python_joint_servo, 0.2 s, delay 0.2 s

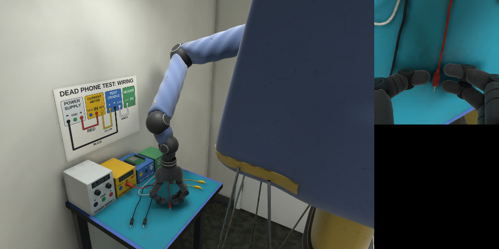R joints 80 13 -127 118 -59 -27 -37, 437 5 13, 0 0 -100, -66 -75 0, 20, tips 0 -22 159, 15 21 160, -15 20 160. Torso joints 913. Camera -67 614 660, 53 -77 -35, -82 -57 1
arm.servo_j([1.390, 0.219, -2.215, 2.067, -1.028, -0.471, -0.643])
arm.gripper.move(0.020)
arm.move_thumb(0.000, -0.022, 0.159)
arm.move_index(0.015, 0.021, 0.160)
arm.move_middle(-0.015, 0.020, 0.160)
torso.move(0.913)

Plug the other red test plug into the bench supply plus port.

arm.servo_j([1.377, 0.218, -2.219, 2.055, -1.021, -0.479, -0.652])
arm.move_thumb(0.000, -0.023, 0.159)
